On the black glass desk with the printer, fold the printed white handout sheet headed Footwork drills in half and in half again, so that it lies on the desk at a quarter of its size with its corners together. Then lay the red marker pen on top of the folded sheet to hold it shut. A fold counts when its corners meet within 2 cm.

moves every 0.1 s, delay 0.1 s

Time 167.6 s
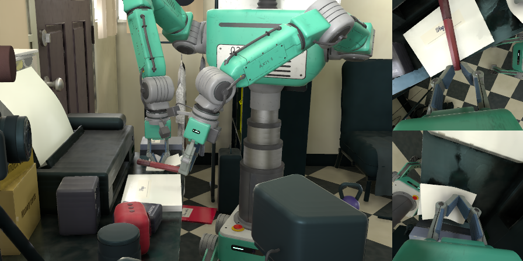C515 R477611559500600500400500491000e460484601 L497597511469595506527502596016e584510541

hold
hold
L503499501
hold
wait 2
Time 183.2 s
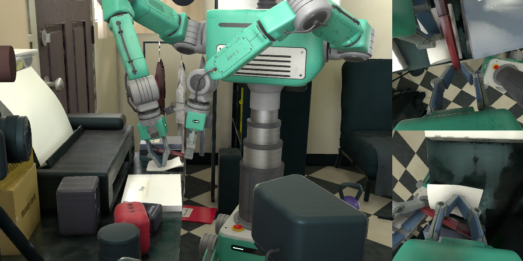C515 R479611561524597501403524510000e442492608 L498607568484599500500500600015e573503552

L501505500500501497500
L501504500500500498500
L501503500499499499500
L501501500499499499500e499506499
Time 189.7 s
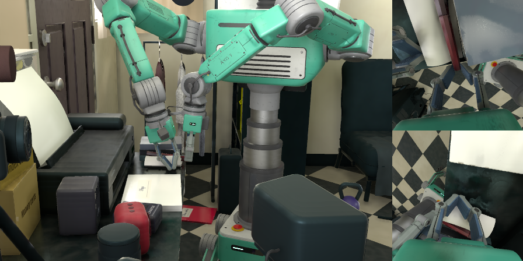C515 R486611554527596501404527503000e444496604 L498609571490599500499500600015e570504554

Re499503499 L501499501
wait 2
L501499501
R501498500 L501500501
hold
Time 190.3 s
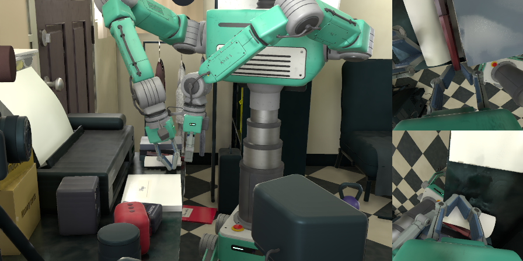C515 R486611554527596501404527503000e444496604 L498610572490599500499500600015e569504555

R501498499 L501499501500500501512
hold
hold
hold
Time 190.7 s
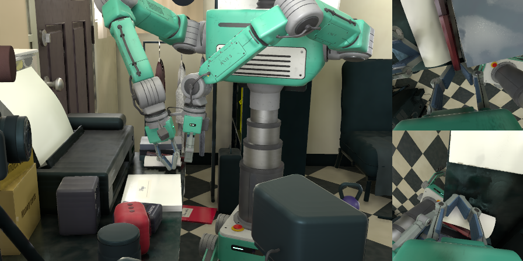C515 R486610554527596501404527503000e444496604 L498610572489599500499500600015e570504555

hold
hold
hold
hold
L502500501500500507500e507499494
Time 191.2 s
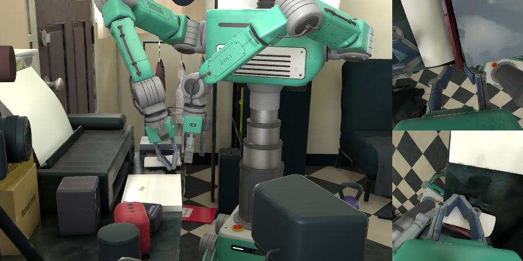C515 R486610554527596501404527503000e444496604 L498610572489599500499500600028e570504555

L502500501499500515500e513495490
L503500501499500519500e515494489
L502500503500500518500e514500488
L502500503501500511500
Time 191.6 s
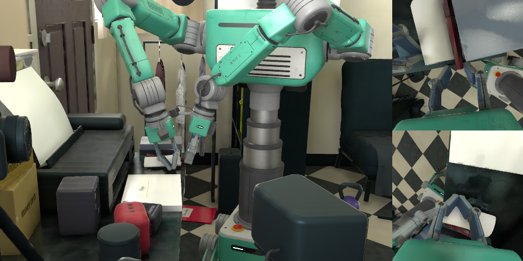C515 R486610554527596501404527503000e444496604 L498611572465594499499501600028e575502550

R501499501 L502499502501500505500e508507491
hold
hold
hold
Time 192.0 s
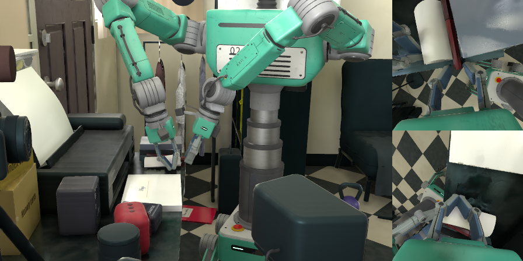C515 R486611554527596501404527503000e444496604 L498611572461592500499500600028e577503548

L501499501500500500472
hold
hold
hold
hold
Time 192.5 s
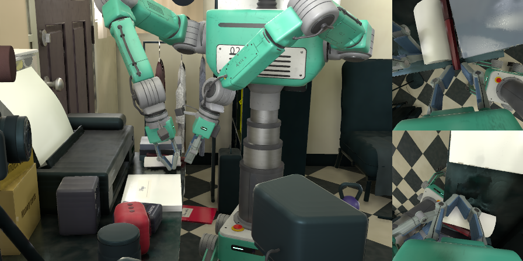C515 R486611554527596501404527503000e444496604 L498611572461592500499500600016e577503548

hold
R501495499
R499488497500499501500
R497481498499499504540
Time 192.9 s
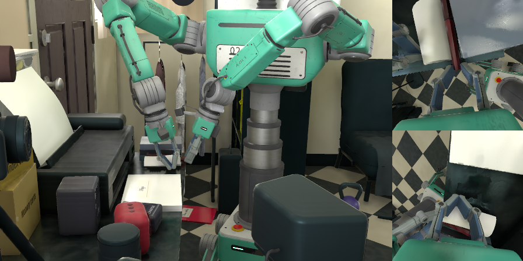C515 R486609553527596502404527503000e444495605 L498611572461592500499500600015e577503548

R494475502499499508500
R492476509500499511500
R490482516500500512500
R490491521500500511500
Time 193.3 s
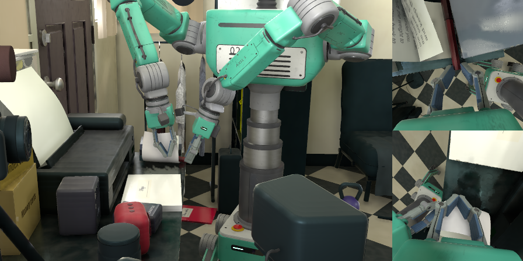C515 R482600557513599501401513502009e452482607 L498611572461592500499500600015e577503548

R492498521500500510500
R495501516500500507500
R499500508
R501499502500500501500
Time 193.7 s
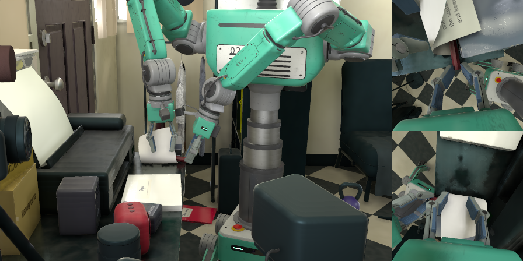C515 R480600563503600500400503502040e459476607 L499611572461592500499500600015e577503548

hold
hold
hold
R501500497
R501501493
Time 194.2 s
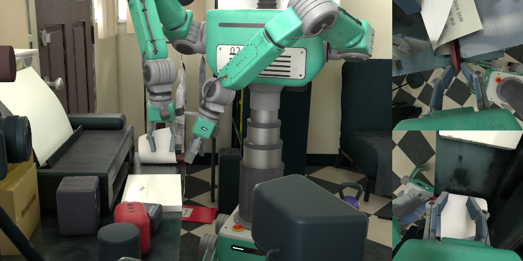C515 R480600563503600500400503502040e459476607 L498611573461592500499500600015e577503548

R502503489
R502503487
R501503486
R500501486
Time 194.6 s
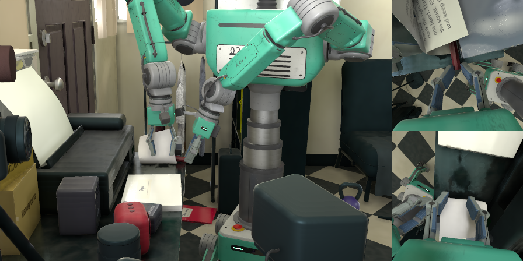C515 R480602558503600501400503502040e459480604 L498611573461592500499500600015e577503548

R499499487
R498497488
R498494491
R498493494
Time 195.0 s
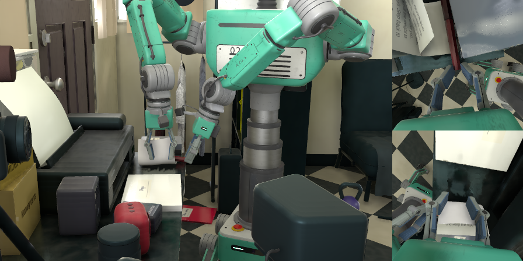C515 R479602552503600500400503502040e458482603 L498611573461592500499500600015e577503548

hold
hold
hold
hold
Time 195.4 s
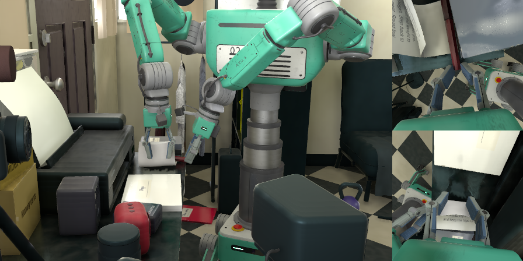C515 R478601551503600500400503502040e458482603 L498611573461592500499500600015e577503548

hold
R501498505
R500497511
R500497513
R500498512
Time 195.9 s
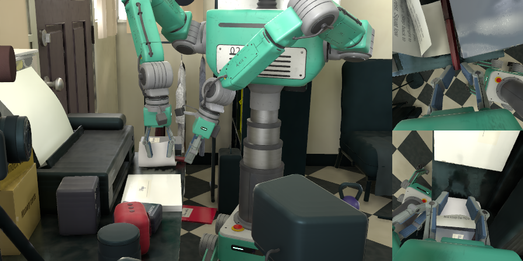C515 R478601554503600500400503502040e458480605 L498611573461592500499500600015e577503548

R500500511e495501503
R500501510
R501500507
hold
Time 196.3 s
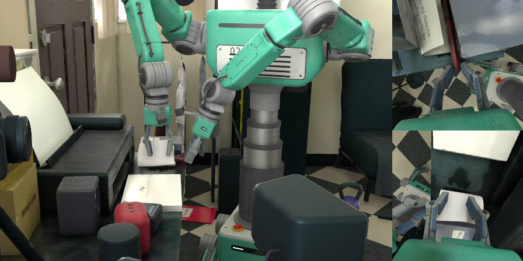C515 R478601558503600500400503502040e457479606 L498611573461592500499500600015e577503548

hold
hold
hold
hold
L506495500500500497500
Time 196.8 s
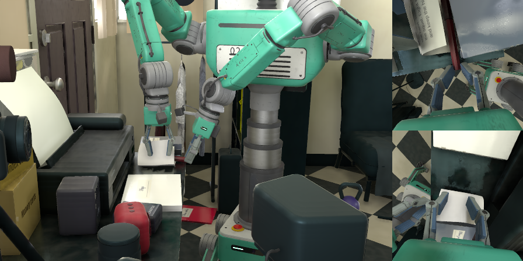C515 R478601558503600500400503502040e457479606 L498611573461592500499500600015e577503548

L512491500500500495500
L521491501500500496500
L529494501e514491493
L534497500500500498500e517491491
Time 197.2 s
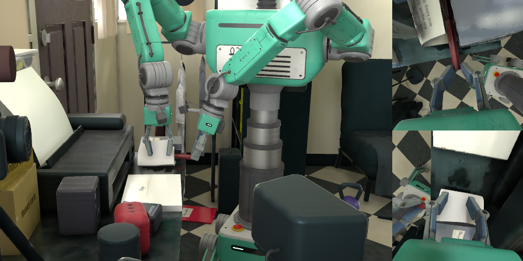C515 R478601558503600500400503502040e457479606 L506608573466594500499500600015e581498548

L537497499500500498500e518491492
L537497500500500498500e519491492
L536497499500501498500e520492492
L529496491500504498500
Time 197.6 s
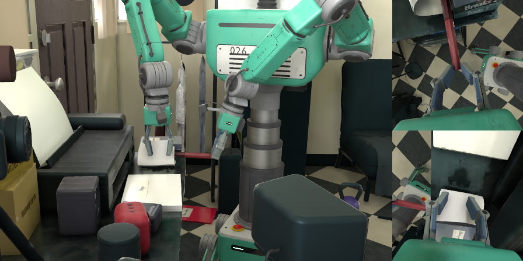C515 R478601558503600500400503502040e457479606 L522607572469595500499500600015e590494544

L520495482500508499500
R501499501 L506494471500513499500e517496493
R501501502 L496493463499516499500e523513484
R500502502 L491492458500518499500e530529476
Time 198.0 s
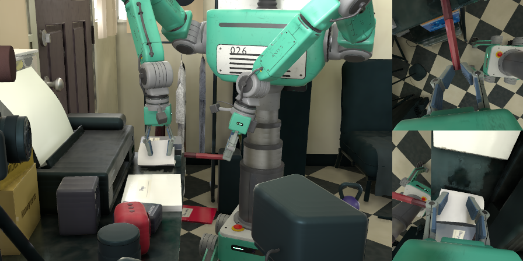C515 R478602558503600500400503502040e457479606 L525605560471596505517500599015e599493540

R501502502 L490491453500521500500e531538475
R501502502 L488491452500523501500e523540480
R501503503 L485494455500523501500e509539487
R501503503 L480496460499521500500e493537494
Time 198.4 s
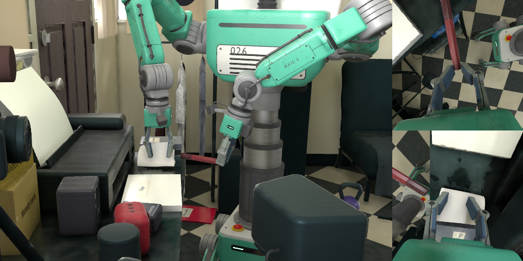C515 R478603559503600500400503502040e457480605 L520602540474596515547499588015e608509532

R500502503 L474497464499518500500
R500502503 L469500467499515500500
R500502502 L464502470499514501500
R501502502 L464503475498513501500
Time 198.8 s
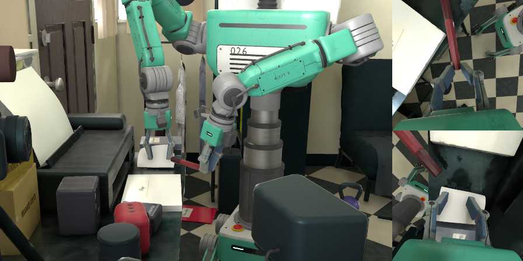C515 R478605560503600500400503502040e458481604 L507603524479595521567498574015e596523534

L470502481498511501500
L474501484498510501500
L479501487498508500500
L489500494499504500500
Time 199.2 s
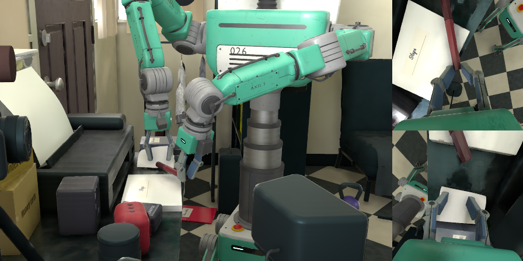C515 R478605560503600500400503502040e458481604 L495604516482595524577499563015e578533544

L497498500
hold
hold
hold
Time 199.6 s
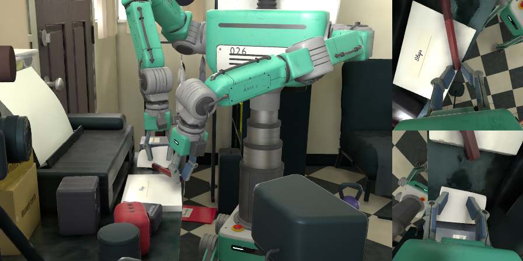C515 R478605560503600500400503502040e458481604 L494604516482596523578499563015e576533545

hold
L502498502
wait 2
R501502503 L500501502499499500500
R501505505500500501500 L498505503499497499500
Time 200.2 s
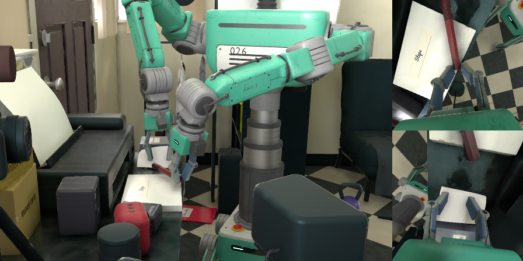C515 R478606560503600500400503502040e458481604 L494604516482596523578500563015e576533545

R501506505 L499506503499498499500
R501505504 L501503503499499500516
R501505505500500501500 L502500501
R501505505499500502500
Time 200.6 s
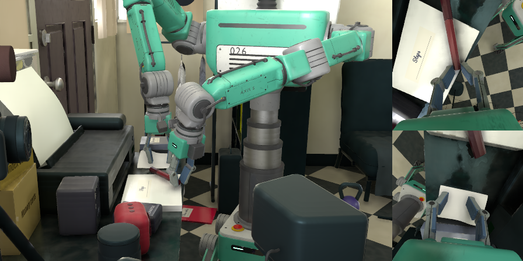C515 R477609562502600500400502502040e460482602 L493607516482596521576500565015e575535546

R501504504
R501503504500500501500
R501504504
R501505503
